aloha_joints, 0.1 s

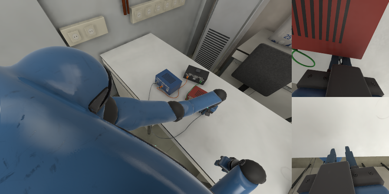R joints 8 -12 130 0 -111 -8, 356 -256 79, 12 -1 -99, 0 -100 1, 31. L joints -25 45 42 0 -87 25, 618 -33 39, 0 0 -100, 1 -100 0, 14. Torso joints 782. Base. Head 42 58. Camera 76 46 794, 40 36 -84, 67 -74 0
[-0.430, 0.780, 0.737, 0.002, -1.524, 0.437, 0.15, 0.148, -0.216, 2.275, 0.004, -1.945, -0.148, 0.33, 0.782, 0.000, 0.000, 0.000, 0.732, 1.007]

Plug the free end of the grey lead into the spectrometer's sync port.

[-0.431, 0.774, 0.748, 0.001, -1.527, 0.438, 0.00, 0.147, -0.214, 2.274, 0.004, -1.947, -0.147, 0.33, 0.782, 0.000, 0.000, 0.000, 0.731, 1.007]
